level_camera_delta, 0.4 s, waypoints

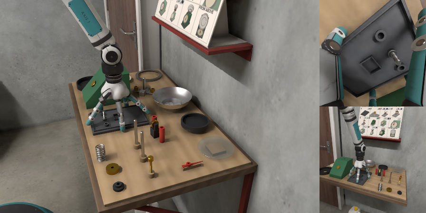R -170 577 938, 0 100 0, -33 0 95, 158, tips 0 -89 146, 112 -37 130, 52 72 146, -52 72 147, -112 -37 129. Base. Camera 604, -1 50 87, 100 1 0

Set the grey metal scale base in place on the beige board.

R500500500500500500483t500516504i495502504m491487504r509487504l505501504 B500500500
